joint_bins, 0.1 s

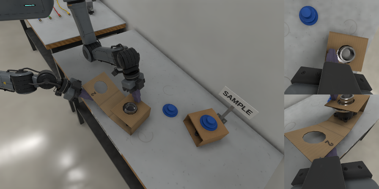R joints 30 5 -56 92 -38 -35 38, 443 219 31, 28 78 -56, 94 -34 0, 0. L joints 21 6 17 104 -14 -105 23, 556 404 88, 33 17 -93, 46 -89 0, 0. Torso joints 407. Base. Camera 954 156 710, -52 35 -78, 40 91 14

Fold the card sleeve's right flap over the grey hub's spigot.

128 128 128 128 128 128 128 0 120 128 128 135 127 141 128 0 128 128 128 128
